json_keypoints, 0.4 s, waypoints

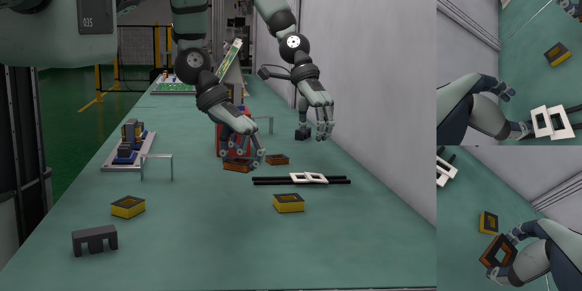R 430 -25 92, 0 0 -100, 97 -26 0, 44, tips 13 10 104, 20 67 105, 5 67 105, -8 36 47. L 560 141 118, 0 0 -100, -64 77 0, 46, tips 13 -10 105, 20 -69 106, 5 -69 105, -9 -34 56. Base. Camera 567 -831 342, -21 94 -26, 98 22 1
{"right": {"points": [430.1, -24.7, 211.8, 398.7, -17.0, 91.8, 460.9, -33.6, 91.7], "thumb": [13.3, 10.0, 104.4], "index": [19.9, 67.0, 105.1], "middle": [5.4, 67.0, 104.9], "ring": [-8.3, 35.7, 46.6]}, "left": {"points": [560.3, 141.8, 238.1, 539.1, 166.7, 118.0, 581.5, 115.7, 118.2], "thumb": [12.7, -9.9, 104.7], "index": [20.0, -68.8, 105.6], "middle": [5.0, -68.8, 105.3], "ring": [-8.6, -34.0, 55.6]}, "base": [0.0, 0.0, 0.000]}

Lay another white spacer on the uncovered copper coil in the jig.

{"right": {"points": [427.1, -26.2, 213.4, 403.2, -20.3, 93.4, 451.2, -33.0, 93.5], "thumb": [14.9, 33.6, 99.6], "index": [18.9, 54.6, 103.2], "middle": [5.1, 54.6, 102.0], "ring": [-8.3, 35.7, 46.5]}, "left": {"points": [574.4, 148.3, 215.1, 547.9, 181.2, 95.2, 591.1, 109.4, 95.2], "thumb": [12.6, 0.1, 104.7], "index": [20.1, -79.0, 105.6], "middle": [5.0, -79.0, 105.3], "ring": [-8.6, -34.0, 55.4]}, "base": [-0.3, -0.1, 0.000]}
